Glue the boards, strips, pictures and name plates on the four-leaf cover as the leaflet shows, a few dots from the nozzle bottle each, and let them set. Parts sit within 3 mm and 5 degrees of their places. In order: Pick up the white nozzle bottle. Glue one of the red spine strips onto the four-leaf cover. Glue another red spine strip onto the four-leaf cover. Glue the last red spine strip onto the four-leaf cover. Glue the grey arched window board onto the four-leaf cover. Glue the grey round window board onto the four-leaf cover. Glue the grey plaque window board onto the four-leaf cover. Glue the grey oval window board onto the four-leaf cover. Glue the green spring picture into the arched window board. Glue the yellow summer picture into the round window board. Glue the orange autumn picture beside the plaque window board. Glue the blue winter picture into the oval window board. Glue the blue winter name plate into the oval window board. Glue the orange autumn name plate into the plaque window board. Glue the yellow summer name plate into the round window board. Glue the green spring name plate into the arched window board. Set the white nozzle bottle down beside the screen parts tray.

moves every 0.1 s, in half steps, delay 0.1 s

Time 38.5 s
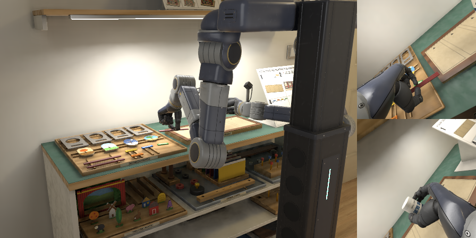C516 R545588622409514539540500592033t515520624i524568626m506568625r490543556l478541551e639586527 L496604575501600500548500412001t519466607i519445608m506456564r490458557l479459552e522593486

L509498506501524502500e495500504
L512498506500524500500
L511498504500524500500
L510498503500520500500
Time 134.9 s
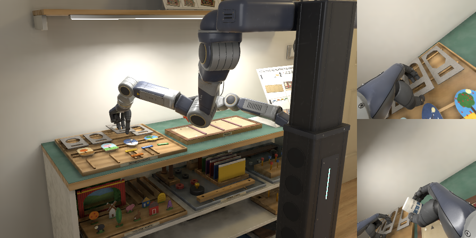C516 R508589625404523486485500599032t515521625i524567625m506568625r490543556l479541551e621595559 L445608600500600500552500415042t515483624i524426626m506426625r490458558l478458552e525579550

R570476500500512500500 L562480494
R578490497500512500500 L568488497e545518479
R579496496500512500500 L569494499500500500500
R579496496500512500500 L569498499
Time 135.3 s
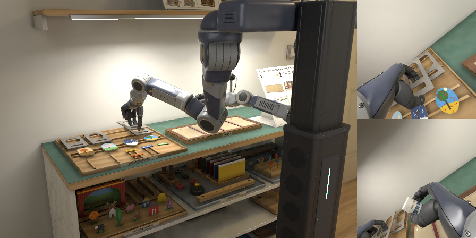C516 R525586626403523495495501600032t515521625i524567625m506568625r490543556l479541551e631594550 L460605599499600500552500415042t515483624i524426626m506426625r490458558l478458552e535583544

R579496496501512502500e552484459 L569500499
R581498495501512502500 L569498499
R580498493500512500500 L568498497
R581496495500514500500 L569500499
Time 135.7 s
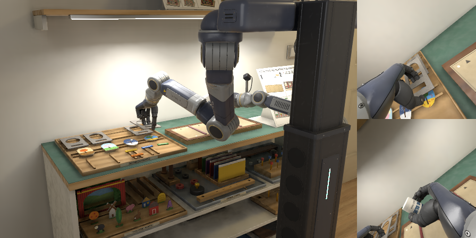C516 R542585625403523504504500600032t515521625i524567625m506568625r490543556l479541551e643590540 L475605599499600500552501415042t515483624i524426626m506426625r490458558l478458552e542588535

R579494496500512500500 L569500499e525514459
R576496496500512500500 L569498499
R576496496500512500500 L569500499
R579498496500512500500 L569500499
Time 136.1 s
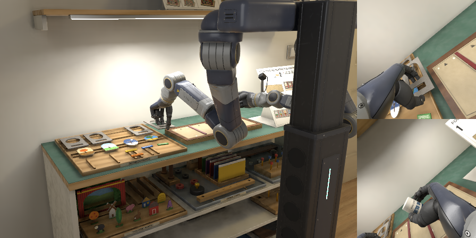C516 R560584625404523514514500599032t515521625i524567625m506568625r490543556l479541551e654583531 L490605599499600500552500415042t515483624i524426626m506426625r490458558l478458552e546591525

R578498494501512502500 L568498497
R580498493501512502500 L569500496
R580496493500512500500 L569504496
R576496496500512500500 L566506498
